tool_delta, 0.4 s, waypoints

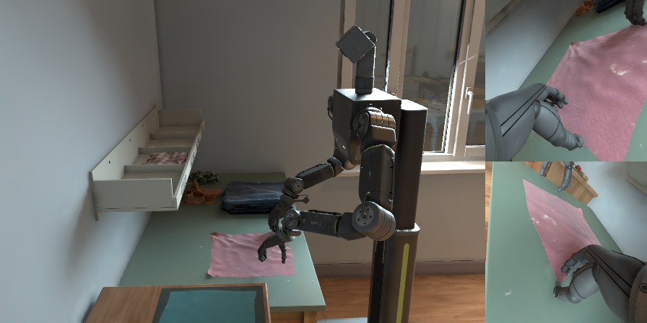R 143 854 1667, 0 100 -1, -76 -1 -65, 27, tips 13 19 104, 18 59 105, 4 59 105, -11 60 102, -23 62 92. L 93 813 1361, 2 100 -1, 89 -2 -45, 60, tips 12 -3 105, 18 -75 105, 3 -76 105, -11 -76 103, -23 -77 91. Base. Camera 867, -1 31 95, 100 2 0

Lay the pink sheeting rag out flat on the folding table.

R500499503500500500502t500500500i500503500m499502500r500500500l500500500 L455375501493503451501t500500500i500500500m500500500r500500500l500500500 B500500500
